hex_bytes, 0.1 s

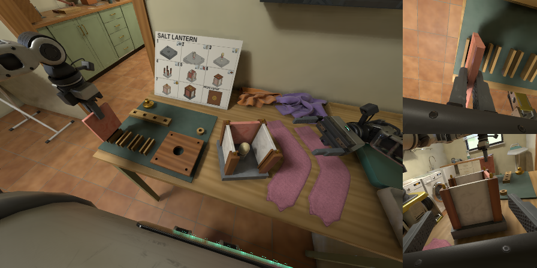R 326 328 253, -100 1 -4, -4 0 100, 110. L -366 332 347, 0 100 0, 94 0 -34, 10. Base. Head 14 52. Camera 470, 0 79 62, 100 0 0

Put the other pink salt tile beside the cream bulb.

80080080080080080000080B86077B80180181CFFF800800800800800
